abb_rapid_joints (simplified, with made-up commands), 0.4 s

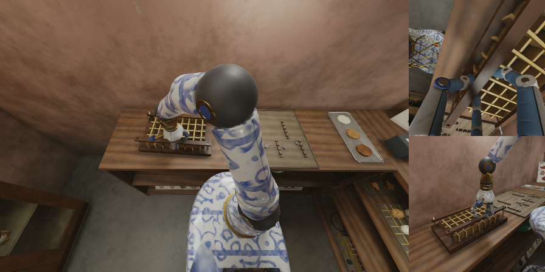R joints -43 24 1 114 -6 38 52, 376 289 101, 8 0 -100, 99 -6 8, 46, tips 0 -13 144, 34 21 146, -35 20 146. Torso joints 497. Base. Head 0 57. Camera 10 151 728, 54 0 -84, 0 -100 0
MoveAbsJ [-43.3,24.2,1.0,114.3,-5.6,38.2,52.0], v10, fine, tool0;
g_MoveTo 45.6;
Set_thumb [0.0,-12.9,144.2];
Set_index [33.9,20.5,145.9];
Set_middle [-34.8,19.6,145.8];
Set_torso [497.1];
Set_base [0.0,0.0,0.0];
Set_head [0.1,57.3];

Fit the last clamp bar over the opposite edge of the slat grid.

MoveAbsJ [-43.4,24.5,1.0,114.3,-5.6,37.7,52.1], v10, fine, tool0;
g_MoveTo 31.1;
Set_thumb [0.0,-1.8,138.1];
Set_index [33.5,13.1,145.0];
Set_middle [-33.2,11.1,144.5];
Set_head [0.2,57.2];
